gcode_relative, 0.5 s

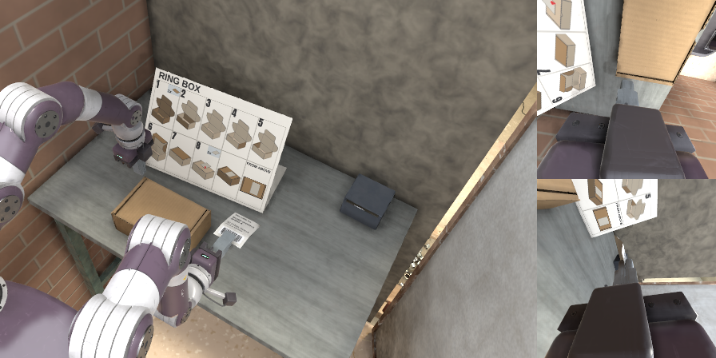R 484 -131 1040, 98 2 -17, 17 1 99, 0. L 547 186 1021, 5 0 -100, -100 0 -5, 0. Base. Camera -23 -430 2056, 56 24 -79, 49 -87 9

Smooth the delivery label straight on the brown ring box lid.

T1 G91 G1 X-10.4 Y68.0 Z-5.7 A0.2 B0.6 C0.3 S0.0
T2 G91 G1 X-0.1 Y0.3 Z0.0
